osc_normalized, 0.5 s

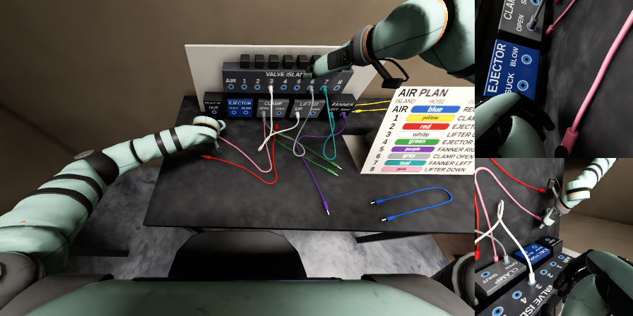R 535 -216 301, 74 -18 -65, 1 97 -25, 12, tips 14 22 90, 14 57 91, 5 36 62. L 573 92 20, 30 34 -89, -81 59 -5, 13, tips 14 -21 90, 14 -58 91, 5 -36 62. Base. Head 0 52. Camera 114 -1 540, 54 0 -84, 0 -100 0

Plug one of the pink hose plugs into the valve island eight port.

[-0.003, 0.001, 0.001, 0.000, 0.000, 0.000, 0.69, 0.000, 0.000, 0.000, 0.000, 0.000, 0.000, 0.000, 0.000, 0.000, 0.002, 0.001, -0.080, 0.000, 0.000, 0.000, 0.67, 0.000, 0.000, 0.000, 0.000, 0.000, 0.000, 0.000, 0.000, 0.000, 0.000, 0.000, 0.000, 0.000, 0.000]
